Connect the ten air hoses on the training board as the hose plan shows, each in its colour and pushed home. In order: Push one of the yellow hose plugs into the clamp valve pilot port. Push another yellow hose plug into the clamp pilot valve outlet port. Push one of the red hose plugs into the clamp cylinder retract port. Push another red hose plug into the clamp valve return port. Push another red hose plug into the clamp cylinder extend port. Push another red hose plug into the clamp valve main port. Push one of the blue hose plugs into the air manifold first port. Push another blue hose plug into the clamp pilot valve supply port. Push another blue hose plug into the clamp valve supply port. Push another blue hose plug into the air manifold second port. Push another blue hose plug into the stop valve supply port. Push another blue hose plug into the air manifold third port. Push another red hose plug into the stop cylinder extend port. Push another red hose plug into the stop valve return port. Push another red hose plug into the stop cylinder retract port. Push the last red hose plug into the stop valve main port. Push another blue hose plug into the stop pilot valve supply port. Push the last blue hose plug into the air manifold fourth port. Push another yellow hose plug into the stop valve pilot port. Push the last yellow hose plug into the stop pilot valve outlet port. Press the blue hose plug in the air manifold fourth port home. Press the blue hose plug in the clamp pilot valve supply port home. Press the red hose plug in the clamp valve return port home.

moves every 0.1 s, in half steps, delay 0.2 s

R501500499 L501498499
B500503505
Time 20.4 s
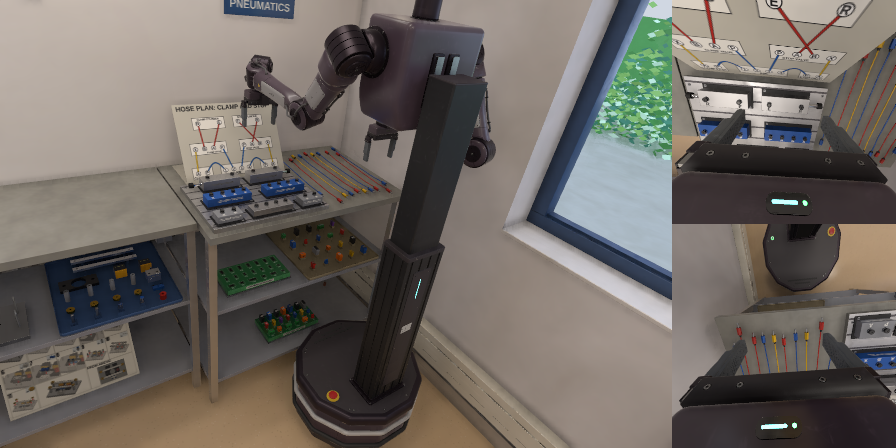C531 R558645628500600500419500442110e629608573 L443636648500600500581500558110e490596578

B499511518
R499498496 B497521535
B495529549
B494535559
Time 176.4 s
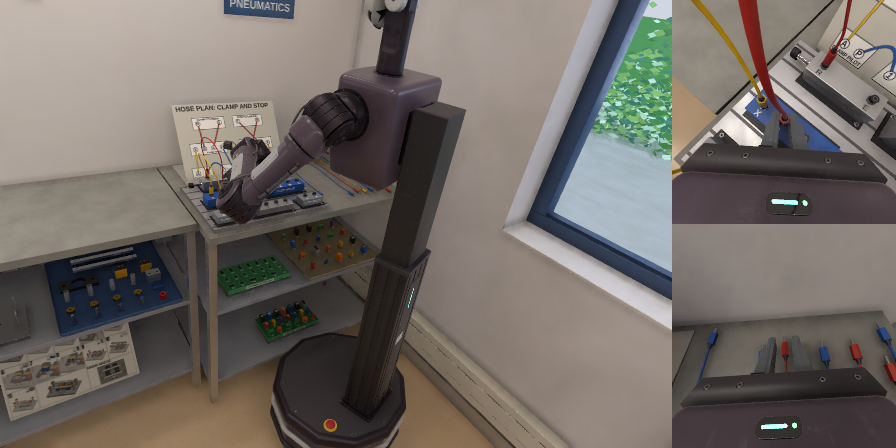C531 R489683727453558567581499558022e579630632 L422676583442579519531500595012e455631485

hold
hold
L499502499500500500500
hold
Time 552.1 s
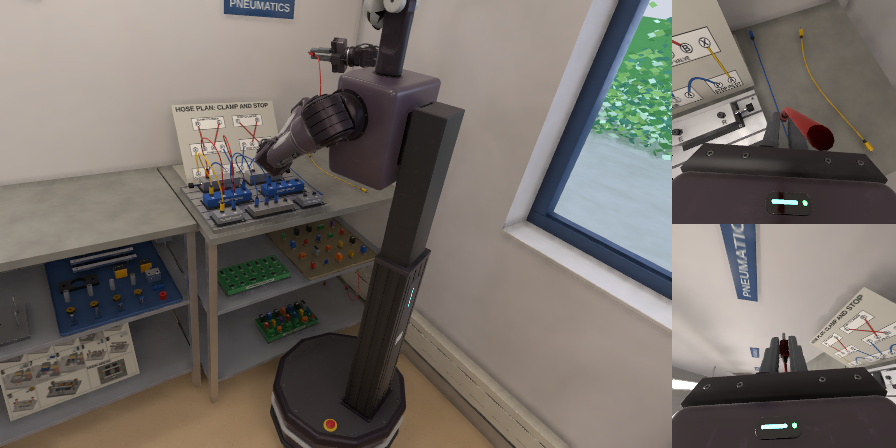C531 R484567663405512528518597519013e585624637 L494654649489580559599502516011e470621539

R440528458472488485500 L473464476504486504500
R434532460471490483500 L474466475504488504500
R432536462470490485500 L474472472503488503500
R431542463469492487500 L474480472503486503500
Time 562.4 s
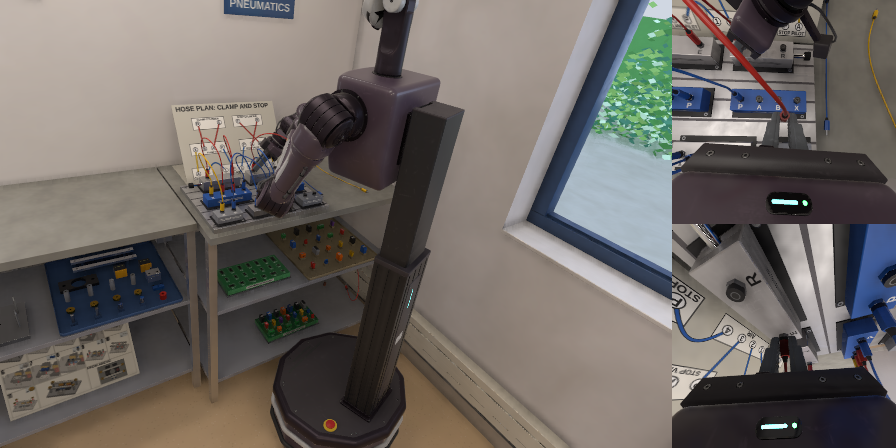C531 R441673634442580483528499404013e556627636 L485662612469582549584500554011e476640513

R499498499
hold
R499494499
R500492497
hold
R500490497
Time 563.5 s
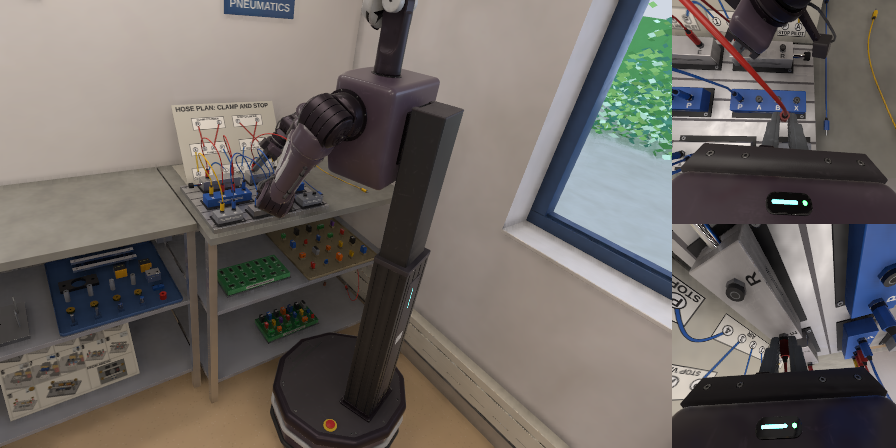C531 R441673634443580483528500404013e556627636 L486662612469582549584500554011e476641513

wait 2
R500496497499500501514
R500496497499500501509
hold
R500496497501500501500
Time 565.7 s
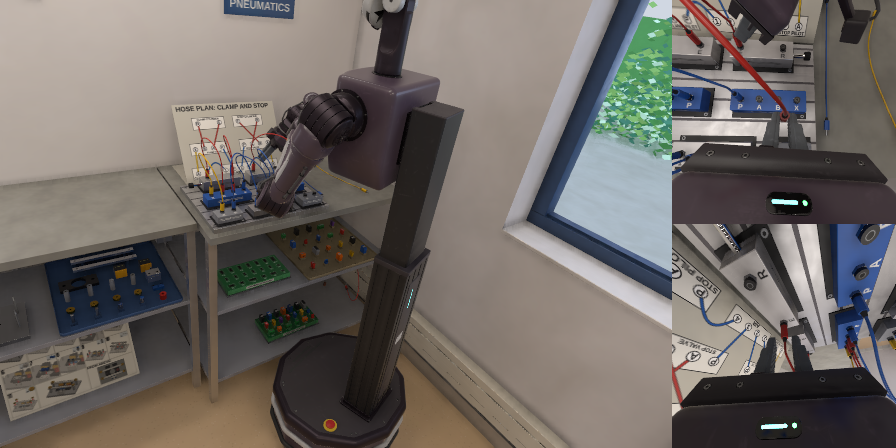C531 R446663636442580483528500404022e560624639 L485662612469582549584500554011e476640513

R523476522512472510500
R519482523514468512500
R517484525516468512500
R517484528516468512500
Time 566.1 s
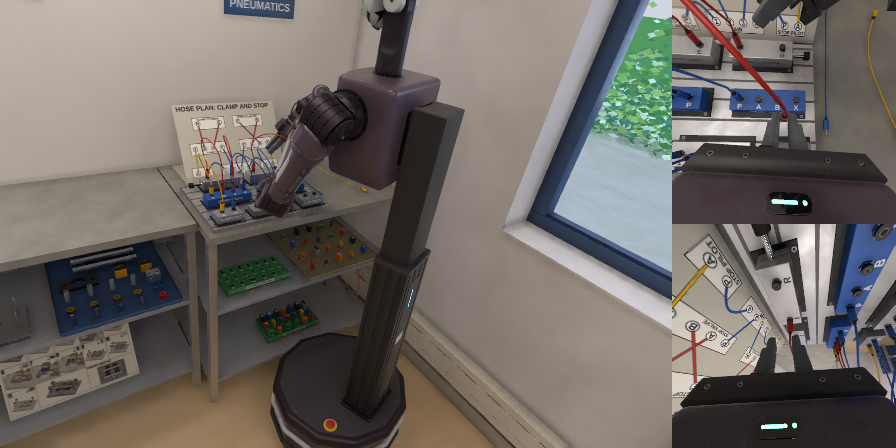C531 R453656642440577479545510411022e566620643 L486662612469582549584500554011e476640513

R519486529515468513508
R519486529516470515500
R521484529516470515500
R522484526518470516500
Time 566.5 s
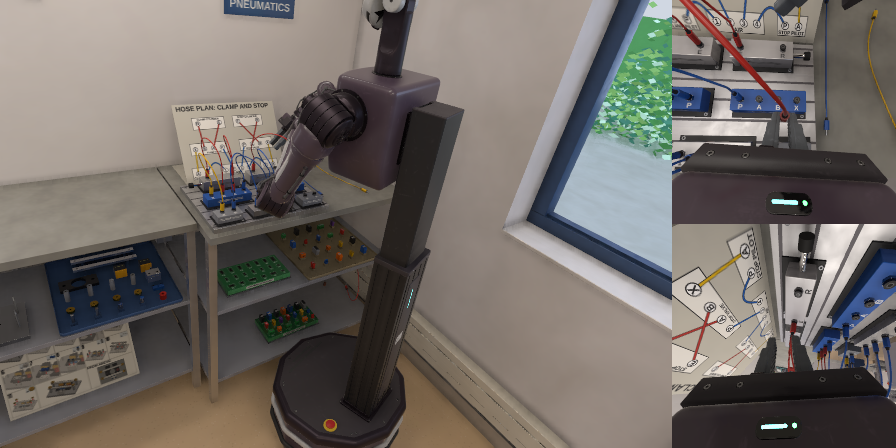C531 R457653648438574473563526427022e570616646 L486662612469582549584500554011e476640513

R522486526518472516500
R522486526518472516500 L497498500500498500500
R519486529518472516500 L494500503500494500500
R520488531519474518500 L490500507500492500500
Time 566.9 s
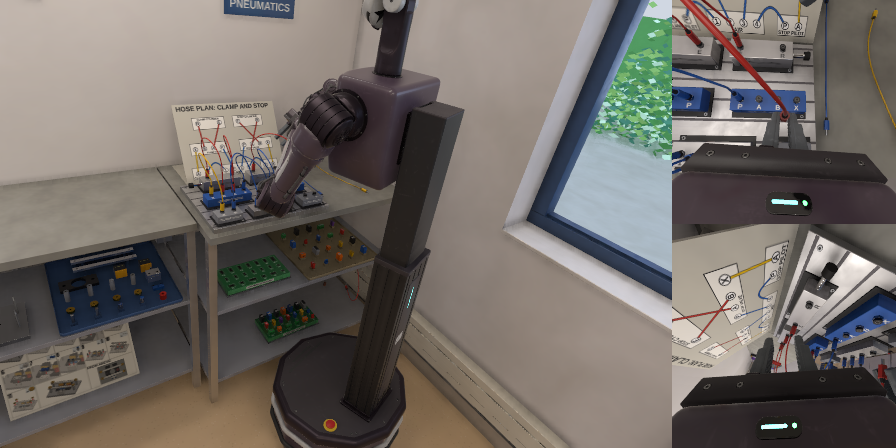C531 R462650655436570468573543447030e574612648 L486662612469582549584500554011e476641513

R520488531518474519500 L488500508500492500500
R517488530519474521500 L490500509500492500500
R514488528519476521500 L488500511500492500500
R514488528519476521500 L487502509501492501500
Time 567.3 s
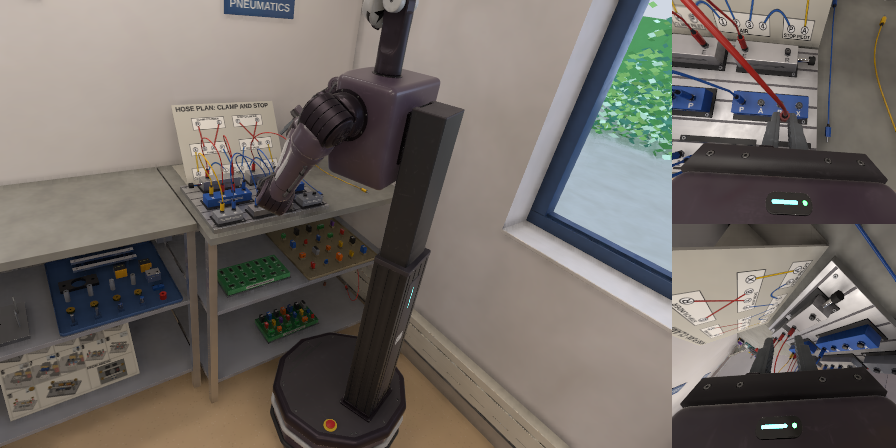C531 R466647662434566464575559469030e577609650 L483662615466582547581500559011e475640515

R516488529520476522500 L487502509501490501500
R514490530520478522500 L484502509501490499500
R514492530519480523500 L487502509501492499500
R513492526520480525500 L491504505500494500500
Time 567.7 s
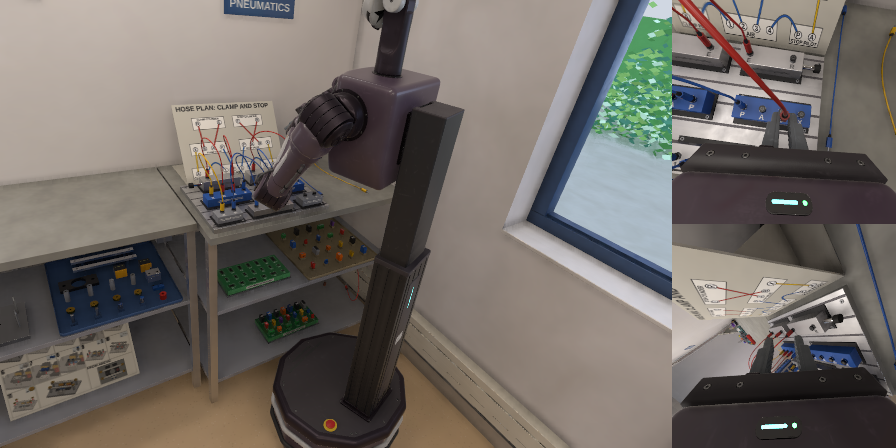C531 R470645669430560461567574493030e578605651 L480663618463582544576500564011e473638518

R512492525522482526500 L493504504500494500500
R512492527520484528500 L494506503500496500500
R513492529520486528500 L496508501500498500500
R513494529520486528500 L497512500500498500500
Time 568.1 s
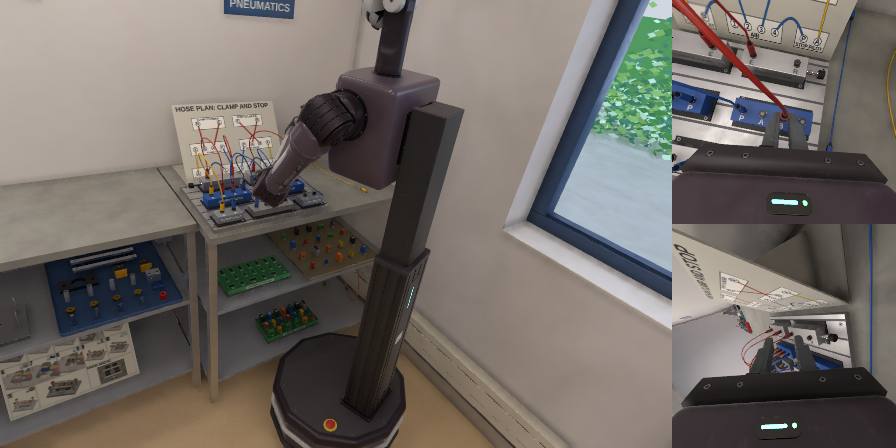C531 R473644675425552460551585514030e578603652 L478664620461582542573500568011e472636520

R510496526520488528500 L499514499500498500500
R507498526520492531500 L499512499500498500500
R509502527520494531500 L499510499
R512506527520498531500
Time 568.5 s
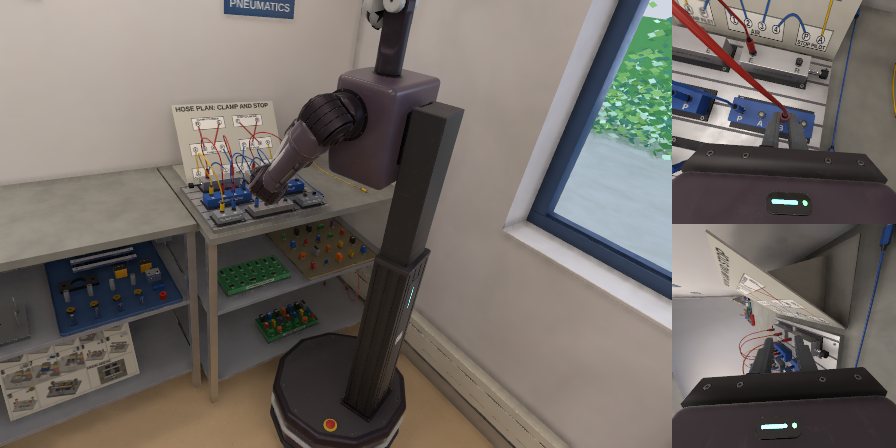C531 R476644683419541459530590532030e578602653 L477667620460582541572500569011e470635520

R510506529520502533500
R509508527518506532500
R506508524519510529500
R505512523520516528500
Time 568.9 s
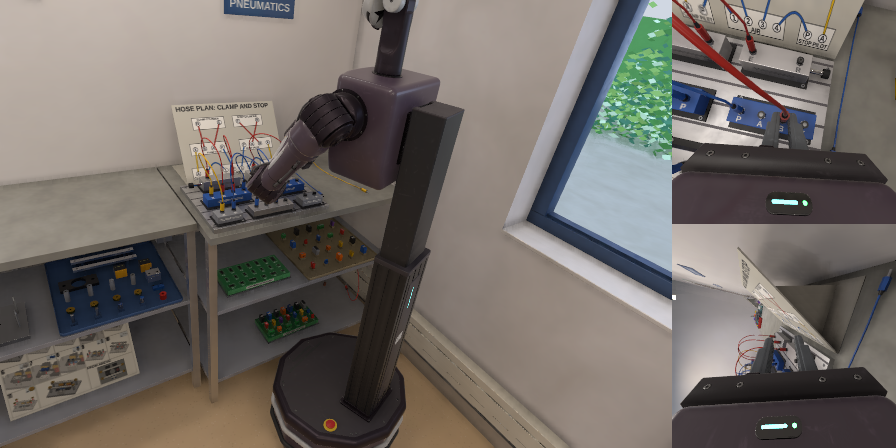C531 R478646690411526464508589546030e577603652 L477668620460582541572500570011e468634520

R505518520519520526500
R506520519517524522500
R505520520516528518500
R506522516516532512500
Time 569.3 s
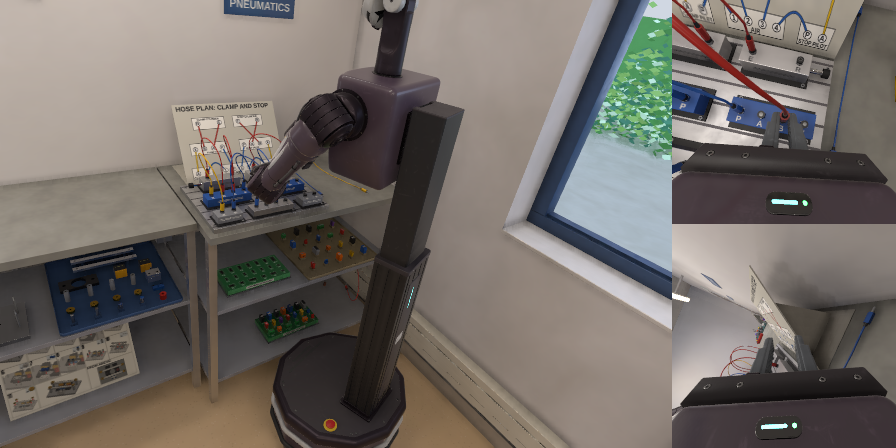C531 R479651695403512478497581558030e581611648 L477668620460582541572500570011e468634520

R505522512517534506500e523558449
R508520512515534502500
R511518512516534499500
R514518512516534494500
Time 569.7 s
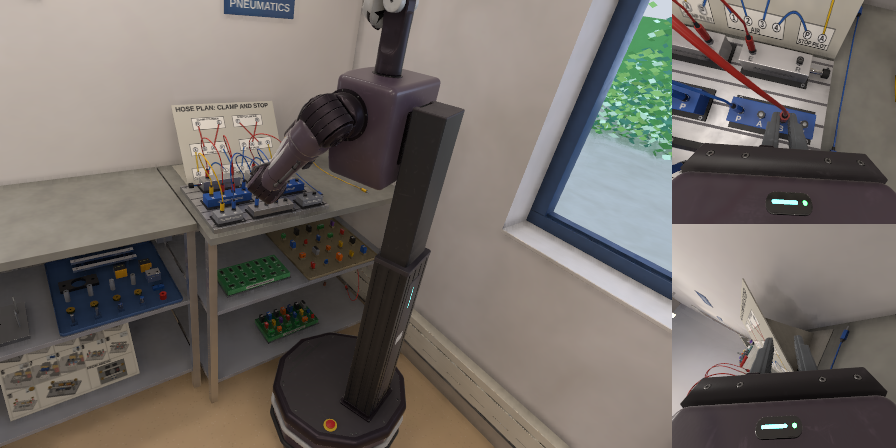C531 R479656699400506503506573568030e587622638 L477668620460582541572500570011e468634520

R515516511515532489500
R517514509513532485500
R517512506512530481500
R517510506512528478500
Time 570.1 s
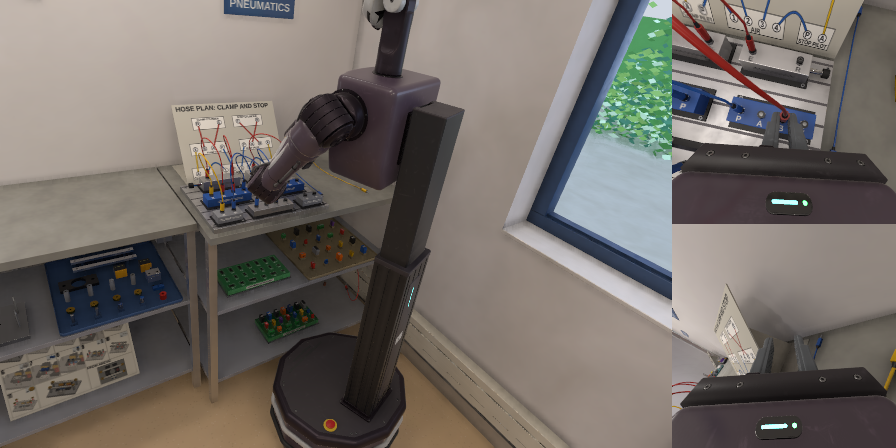C531 R482661703405510528528564571030e593630627 L477668620460582541572500570011e468634520

R519508509512526475500
R524508508511522474500
R525506507511520471500e510500493
R527506508510518469500
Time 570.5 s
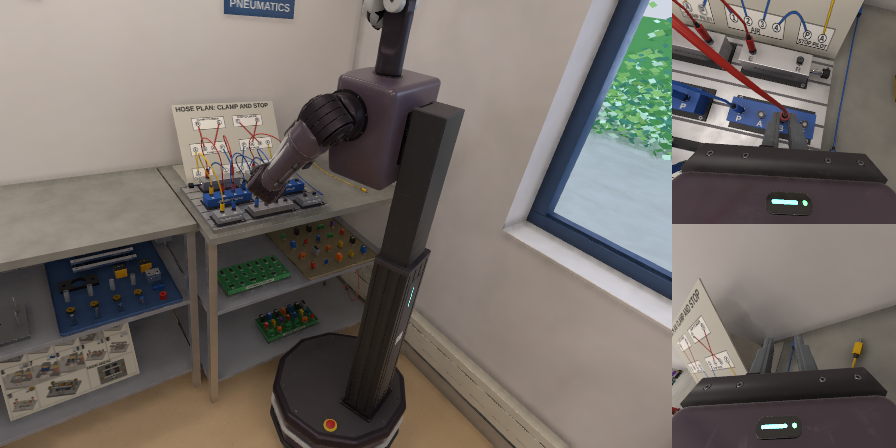C531 R486664705416523549553550568030e598632621 L477668620460582541572500570011e468634520

R528504507508516468500
R529500506506512465500
R531498507506510465500
R532500508506510465500
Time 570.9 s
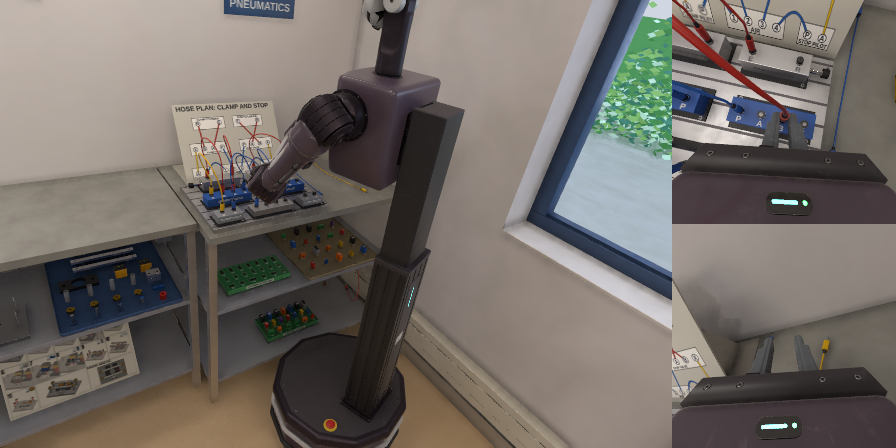C531 R492665707430538561572530563030e601631620 L477668620460582541572500570011e468634520

R531500507504508463500
R525498507503504468500
R520502507501502475500
R518512511
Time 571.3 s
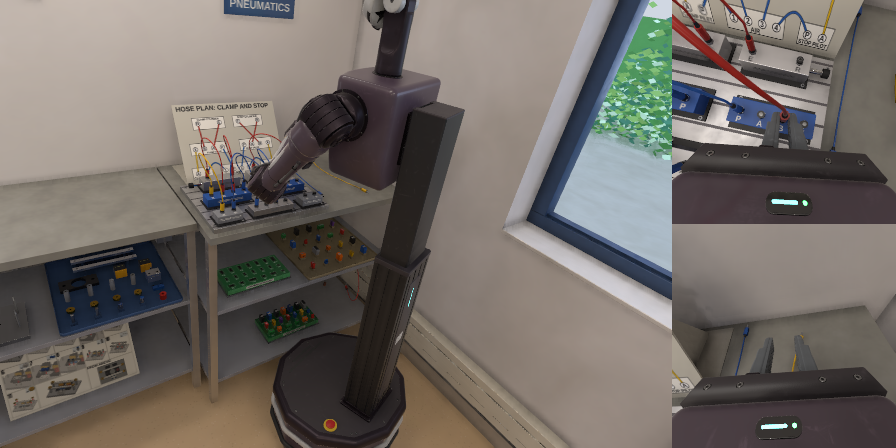C531 R499665709447553566581507559030e604626625 L477668620460582541572500570011e468634520

R518516514
R512510508500500500500
hold
hold
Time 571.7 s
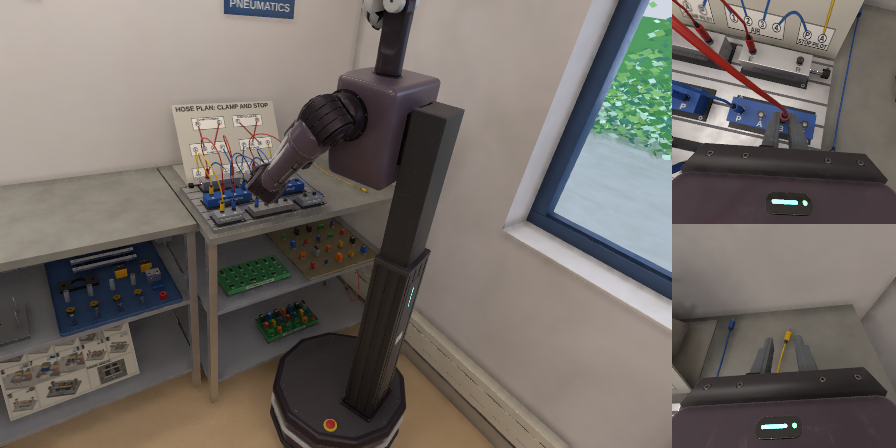C531 R503669712452557566581500558030e604623628 L477668620460582541572500570011e468634520

hold
R500498497
hold
R500498497
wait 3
L500502497
L500508497
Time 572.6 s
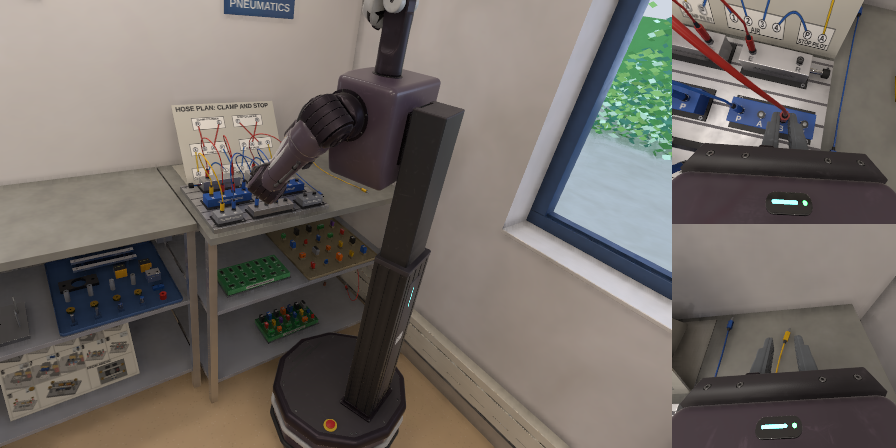C531 R503669712452557566581500558030e604623628 L477668620460582541572500570011e468634520

L500510497
L500510497
L497510497
L497510497
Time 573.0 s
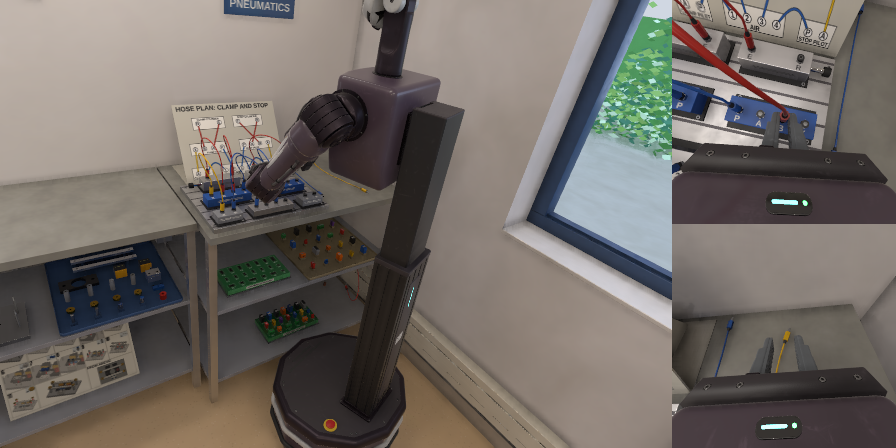C531 R503669712452557566581500558030e604623628 L477670621460582541572500570011e467633520

L499508499
L500506497
L502506496
L502506496
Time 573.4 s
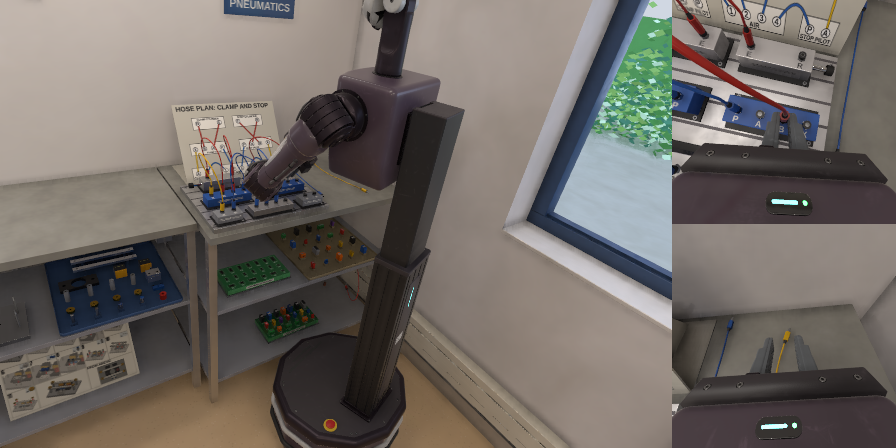C531 R503669712452557566581500558030e604623628 L477673621460582541572500570011e466632520

L500504497
L500508497
L502506496
L502506496
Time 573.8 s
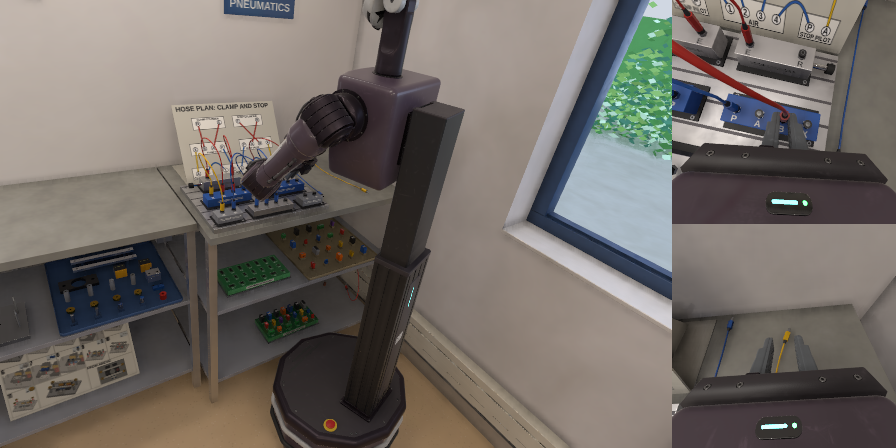C531 R503669712452557566581500558030e604623628 L477674621460582542572500569011e464632520

L502508496
L503510494
L503508494
L500498497500500500500
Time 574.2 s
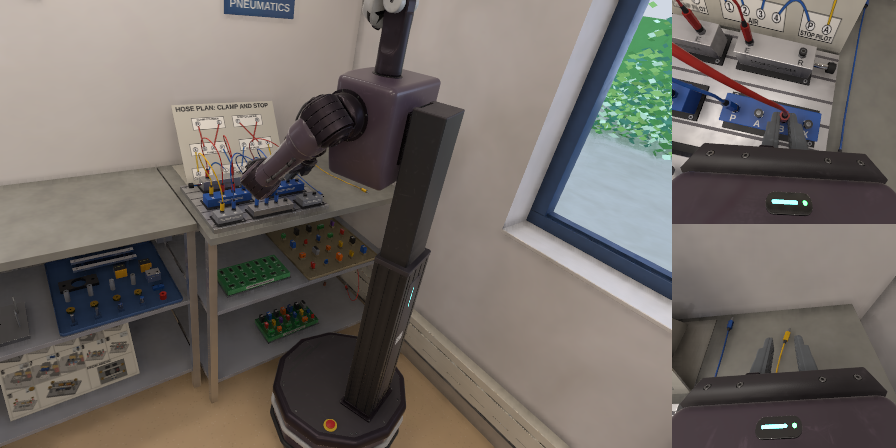C531 R503669712452557566581500558030e604623628 L477675621460582542572500570011e464631520

L502496496499500499500
hold
hold
hold
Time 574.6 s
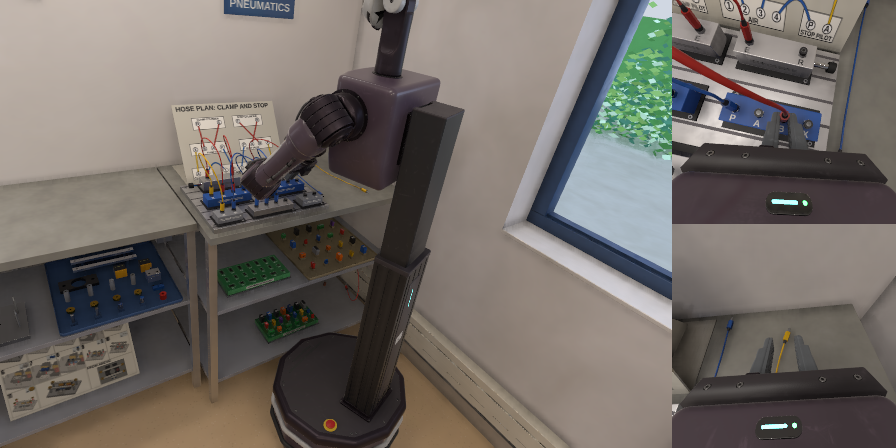C531 R503669712452557566581501558030e604623628 L477675621460582541572500570011e464631520

hold
L502498496
L503502494
L503506494
L502510496
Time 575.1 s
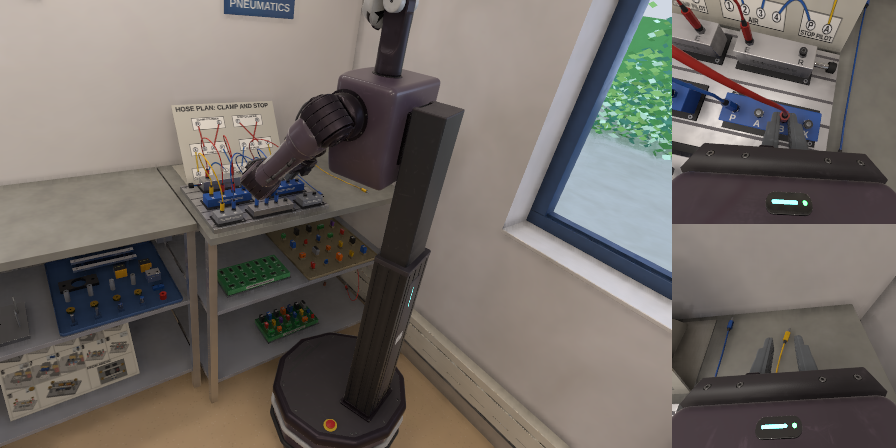C531 R503669712452557566581500558030e604623628 L477675621460582542572500570011e464631520

L502514496
L502516496
L502518496
L502518496
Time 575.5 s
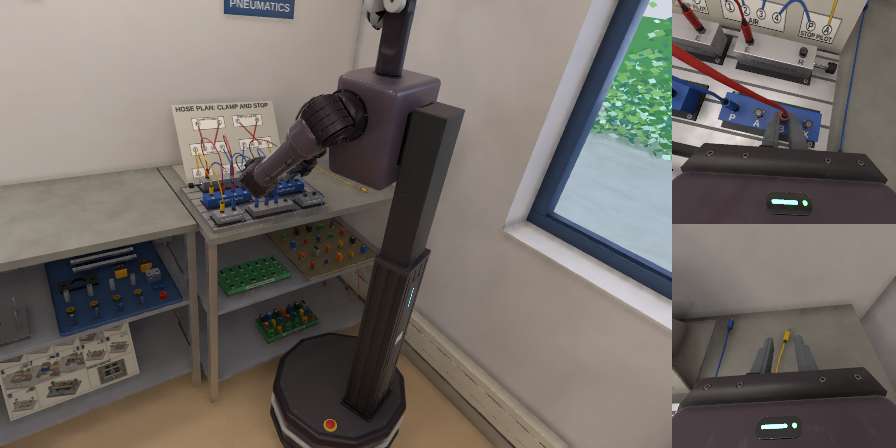C531 R503669712452557567581500558030e604623628 L477675621459581542572500570011e463630520

L502516496
L500518494
L502520493
L502524493
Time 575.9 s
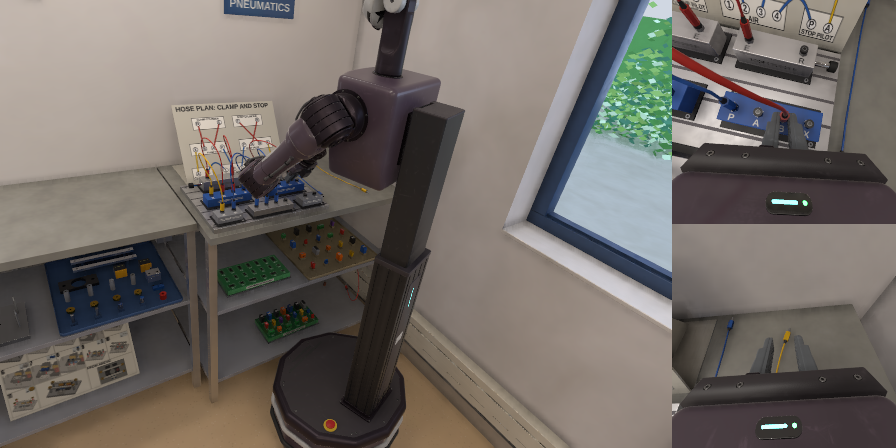C531 R503669712452557567581500558030e603623628 L477676621459581542571500570011e462630520

L500500497499500499500
hold
hold
hold
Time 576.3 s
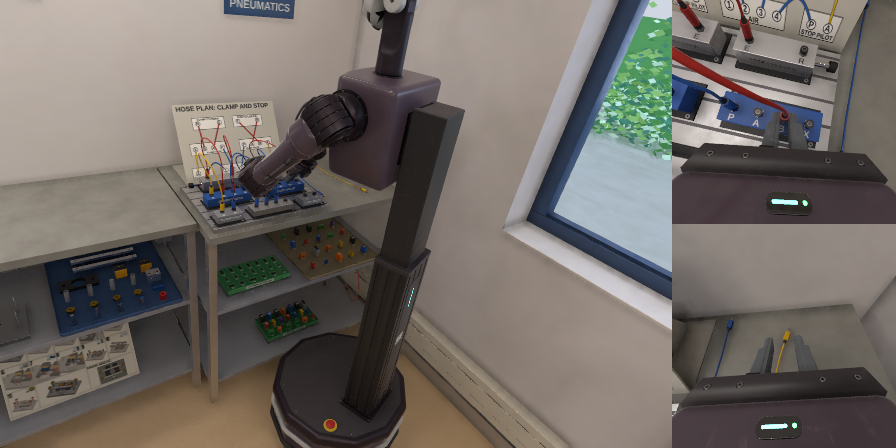C531 R503669712452557566581500558030e603623628 L477676621459581542572500570011e462630520

hold
hold
L502500496499500499500
hold
L502498496
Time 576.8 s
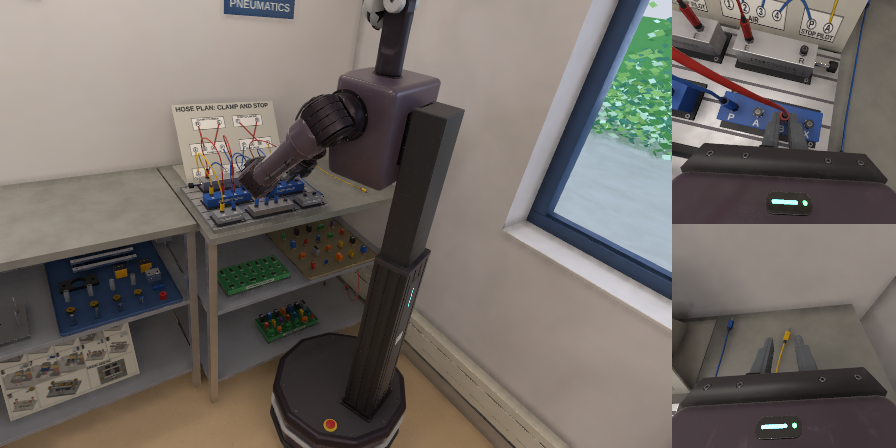C531 R503669712452557566581500558030e604623628 L477676621459581542571499570011e463630520

L502496496499502499500
L500494494
hold
L500492494
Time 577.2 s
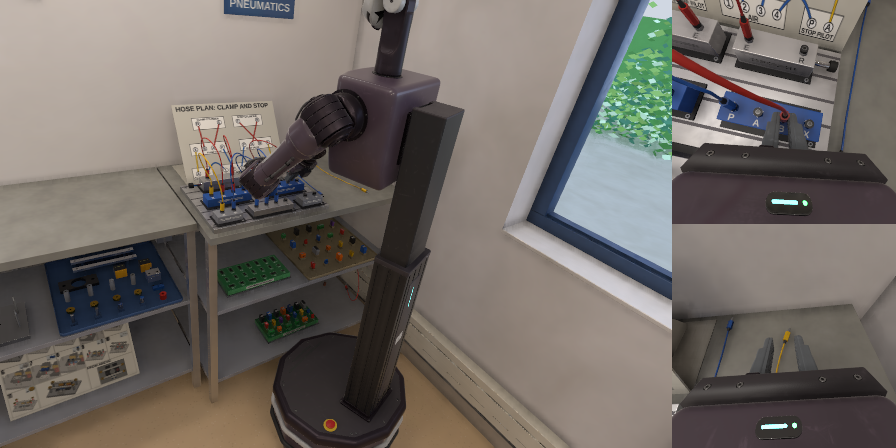C531 R503669712452557566581500558030e604623628 L477676621460582542572499570011e463631520

L502490496
L502498496
hold
hold
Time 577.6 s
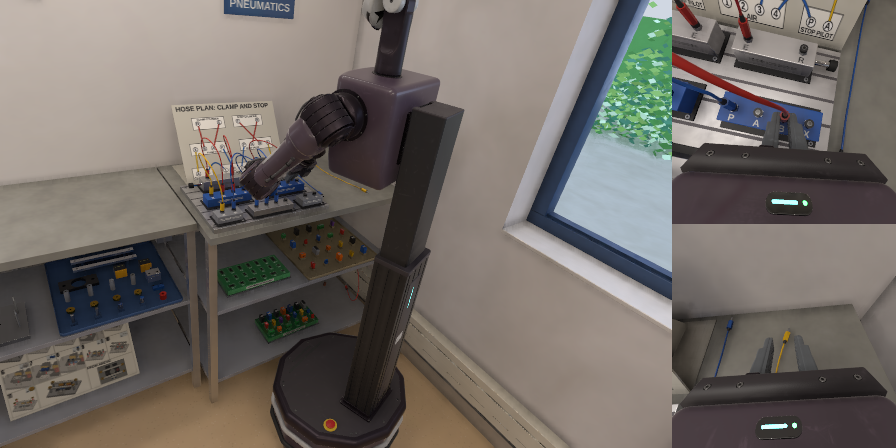C531 R503669713452557566581500558030e604623628 L477676621461582542572499569011e463631519

L500498494
hold
hold
L500498494499498501514
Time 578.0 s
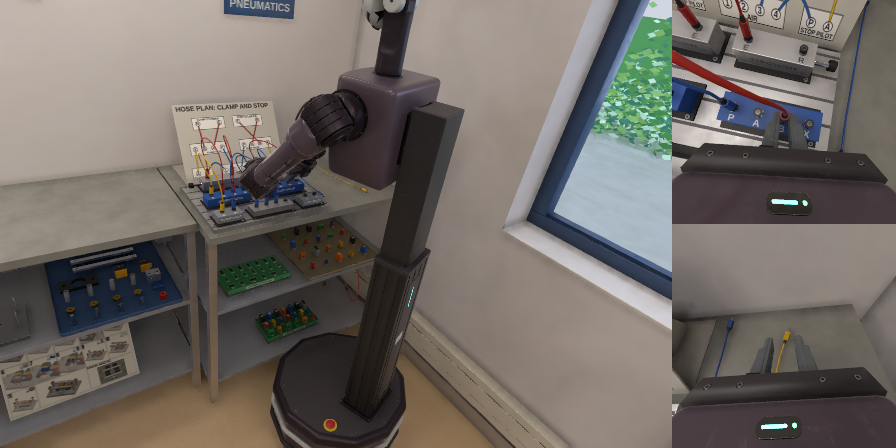C531 R503669712452557566581500558030e604623628 L477676621460582542572499569011e463631519

L500498494499498501511
hold
hold
hold
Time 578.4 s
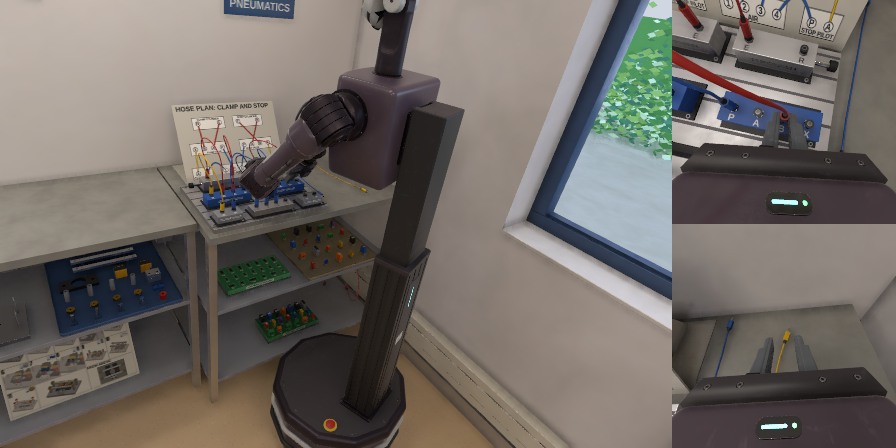C531 R503669712452557566581500558030e604623628 L477676621460582542572500570012e463631520

hold
L503494497
L506484492
L512472486
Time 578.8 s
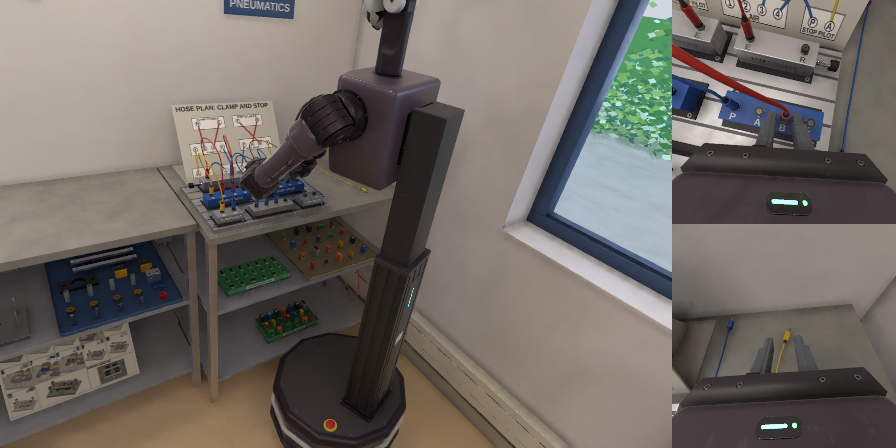C531 R503669712452557566581500558030e604623628 L477676620460582541571500570022e464631520

L515460484
L519456482
L519456482
L519458482500500500508
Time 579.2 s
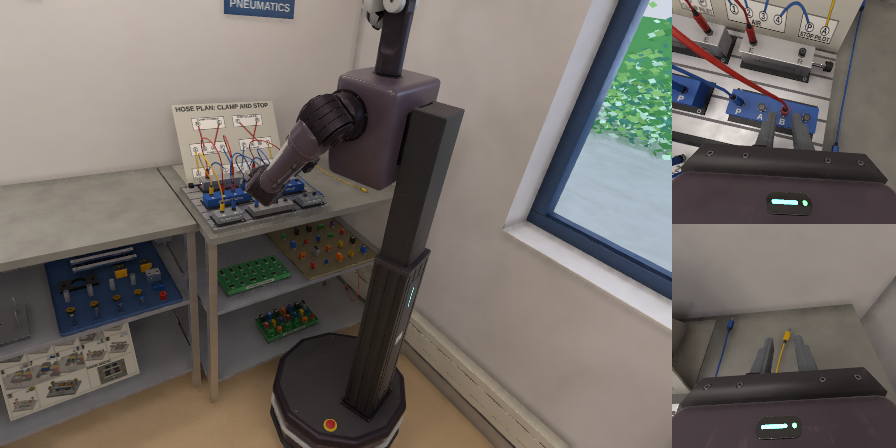C531 R503669712452557566581500558030e604623628 L479669618460582541572500570022e468635518

L523464481500502500500
L529468481500504500500
L532470482500504500500
L533472483500504500500
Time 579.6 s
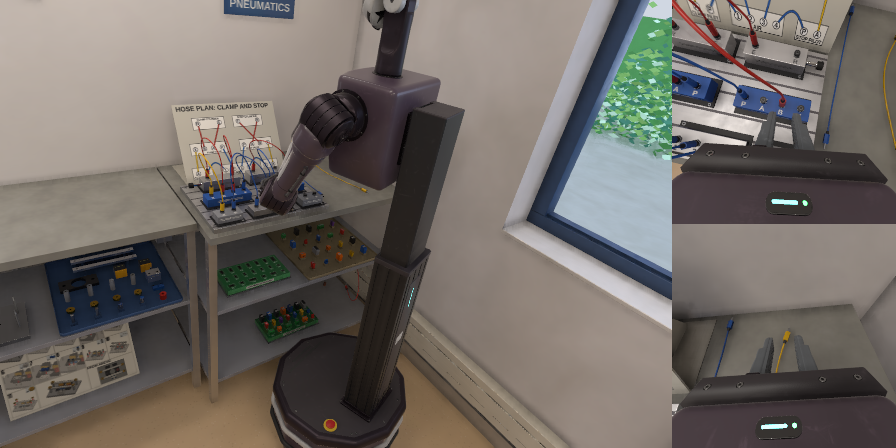C531 R503669712452557566581500558030e604623628 L484661614461582542572500569022e477640516

L530478486499504501500
L523484490e525504507
L510492493
hold
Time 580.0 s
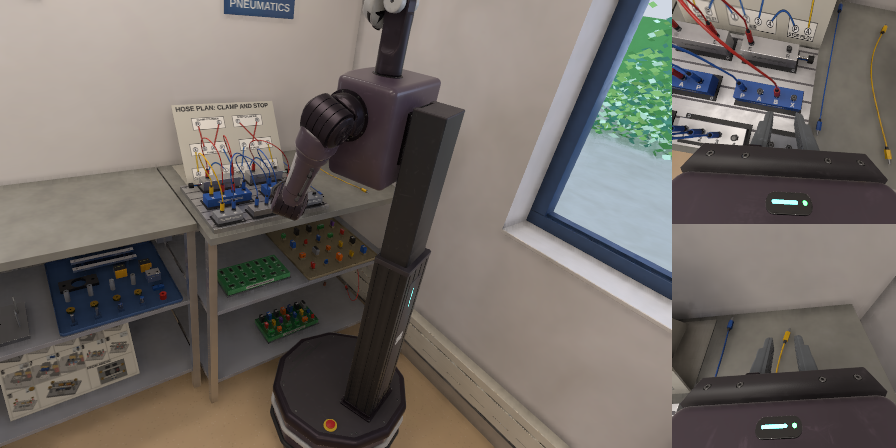C531 R503669712452557566581500558030e604623628 L491656611462582542575500567030e485643516

L500498497501502501500
hold
L500498497500500500500
hold
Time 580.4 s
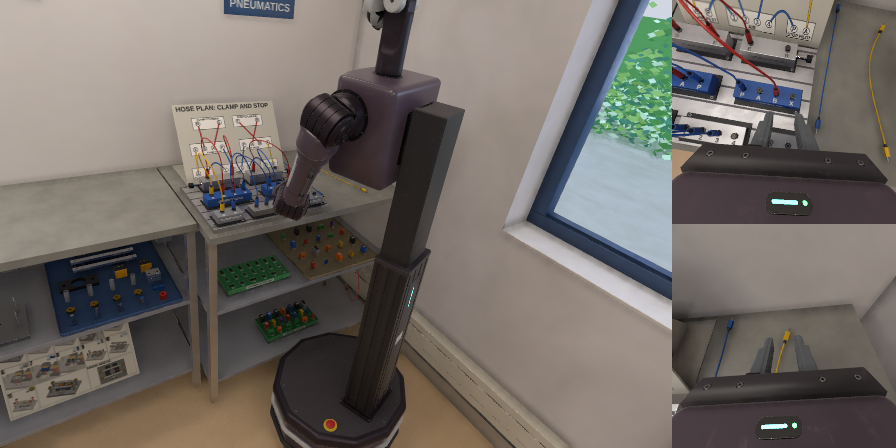C531 R503669712452557566581500558030e603623628 L492655611462582543575501566030e486643516

hold
B499500500
B495502500
B487505500
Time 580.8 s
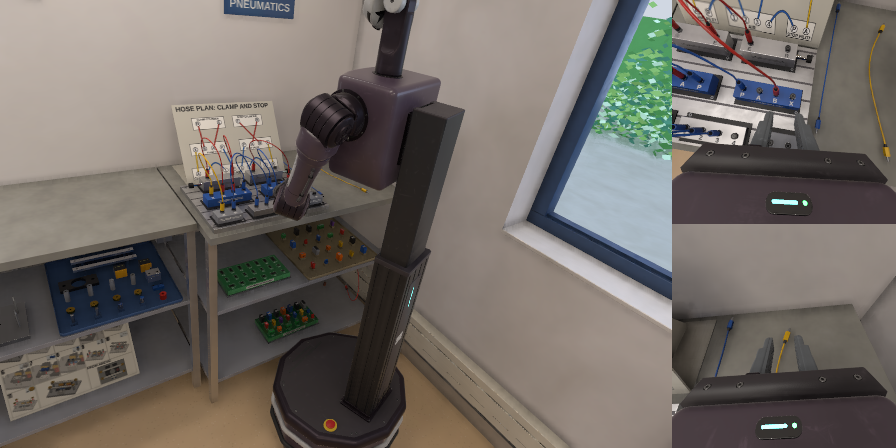C531 R503669712452557566581501558030e603623628 L492655611462582543575501566030e487643516

B478508500
B470510500
B463513500
B456516501
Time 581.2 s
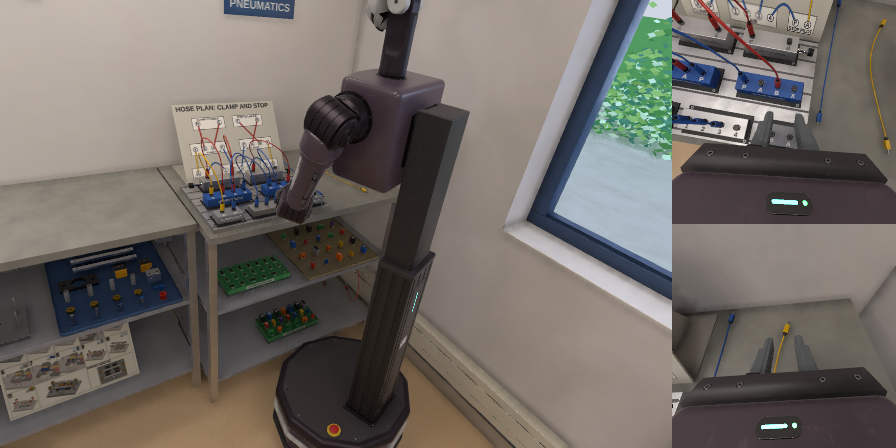C531 R507669707452557566581500558030e607623623 L496655605462582542575501566030e490643511

B450518501
B446519501
L502498496 B442521500
B439522500
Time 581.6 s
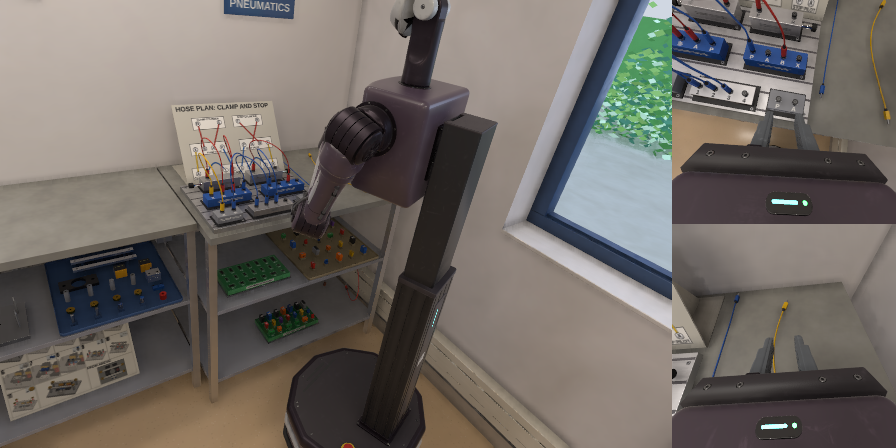C531 R519669689452557566581500559030e619623607 L508655588462582542575501566030e502643495

B436523501
B435523501
B435523501
B437522501
